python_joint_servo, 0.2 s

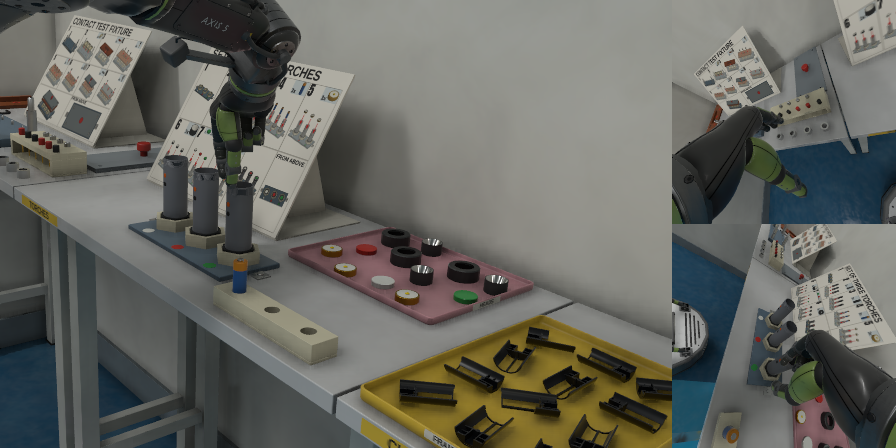R joints 55 119 -69 112 138 -57 -69, 271 -465 156, 1 1 -100, 67 74 1, 16, tips 15 26 124, 15 69 126, 7 44 74, -10 40 66, -21 39 59. L joints 87 67 -77 140 62 -86 72, 389 215 182, 0 -1 -100, -100 0 0, 96, tips 15 12 123, 21 -106 124, 4 -106 125, -13 -107 122, -28 -104 102. Torso joints 379. Base. Camera -569 -1053 422, 85 43 -31, 47 -88 7
right.servo_j([0.961, 2.079, -1.197, 1.949, 2.408, -0.987, -1.212])
right.gripper.move(0.016)
right.move_thumb(0.015, 0.026, 0.124)
right.move_index(0.015, 0.069, 0.126)
right.move_middle(0.007, 0.044, 0.074)
right.move_ring(-0.010, 0.040, 0.066)
right.move_little(-0.021, 0.039, 0.059)
left.servo_j([1.524, 1.172, -1.343, 2.441, 1.085, -1.496, 1.258])
left.gripper.move(0.096)
left.move_thumb(0.015, 0.012, 0.123)
left.move_index(0.021, -0.106, 0.124)
left.move_middle(0.004, -0.106, 0.125)
left.move_ring(-0.013, -0.107, 0.122)
left.move_little(-0.028, -0.104, 0.102)
torso.move(0.379)
base.move(0.000, 0.000, 0.000)

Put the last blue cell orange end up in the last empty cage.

right.servo_j([1.014, 2.123, -1.321, 1.873, 2.445, -1.046, -1.383])
right.gripper.move(0.015)
right.move_index(0.015, 0.068, 0.125)
right.move_ring(-0.010, 0.041, 0.066)
left.servo_j([1.524, 1.172, -1.343, 2.441, 1.085, -1.497, 1.259])
